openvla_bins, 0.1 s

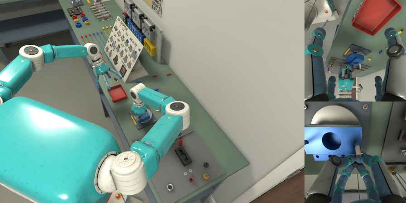R -72 90 1196, -2 65 76, -30 72 -62, 6, tips 0 -9 122, 9 0 123, 0 11 122, -10 0 122. L -255 -115 1231, 34 76 55, -15 -53 83, 126, tips 0 73 123, 73 0 123, 0 -73 123, -73 0 123. Base. Camera 1057, 3 -63 -77

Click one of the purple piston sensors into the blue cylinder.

128 129 130 128 128 128 0 128 128 128 128 128 128 128 128 128 128 128 128 128 128 128 128 128 128 255 128 128 128 128 128 128 128 128 128 128 128 128 128 128 128
